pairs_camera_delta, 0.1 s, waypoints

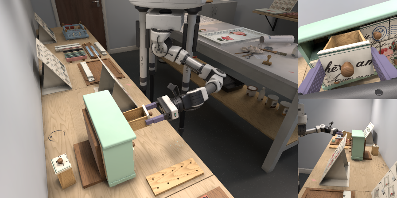R -14 67 824, -93 32 -15, -31 -52 80, 74. Base. Camera 718, 0 -83 -55

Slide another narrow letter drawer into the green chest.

position x=-4 y=+1 z=-4 rotation rx=+0.5 ry=+0.5 rz=-0.3 grip=-10 | base forward=+0 left=+0 turn_left=+0.0
